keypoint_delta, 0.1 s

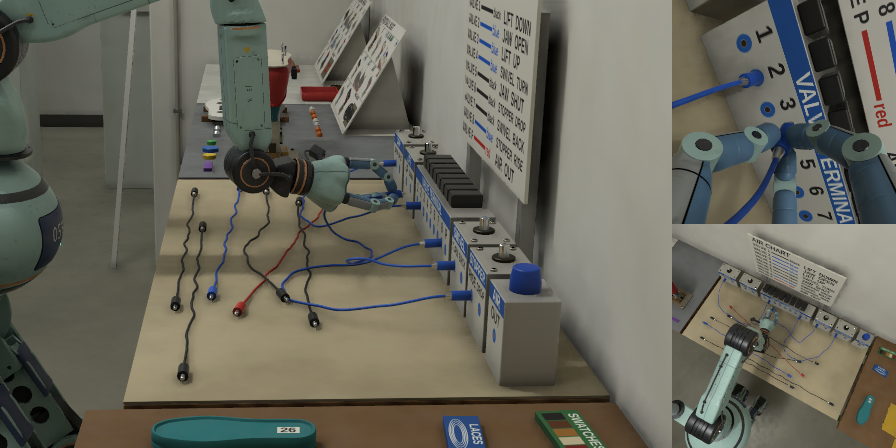R 100 478 1854, 92 24 30, 38 -60 -70, 7, tips 0 -12 145, 9 5 144, -11 7 145. Base. Camera 1344, 1 28 96, 100 -2 0

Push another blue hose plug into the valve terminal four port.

R505513497508502476502511479t500519488i477487483m524486482 B500500500
